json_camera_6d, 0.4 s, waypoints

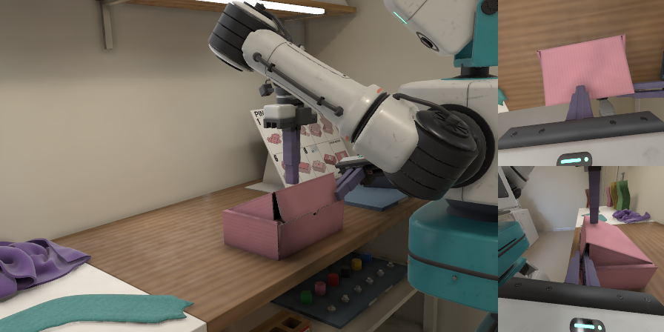R 207 67 1071, -60 46 -65, -69 11 72, 8. L 96 27 1008, 4 98 20, 70 -17 70, 0. Base. Camera 380, -4 -98 -20
{"right": {"position": [0.207, 0.067, 1.071], "rotation": [-0.404, -0.879, -0.253, -0.687, 0.109, 0.719], "gripper": 0.008}, "left": {"position": [0.096, 0.027, 1.008], "rotation": [-0.714, -0.113, 0.691, 0.699, -0.168, 0.695], "gripper": 0.000}, "base": [0.000, 0.000, 0.000]}

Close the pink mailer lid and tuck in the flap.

{"right": {"position": [0.212, 0.064, 1.075], "rotation": [-0.404, -0.879, -0.253, -0.687, 0.109, 0.718], "gripper": 0.009}, "left": {"position": [0.096, 0.028, 1.008], "rotation": [-0.714, -0.114, 0.690, 0.699, -0.168, 0.695], "gripper": 0.000}, "base": [0.000, 0.000, 0.000]}
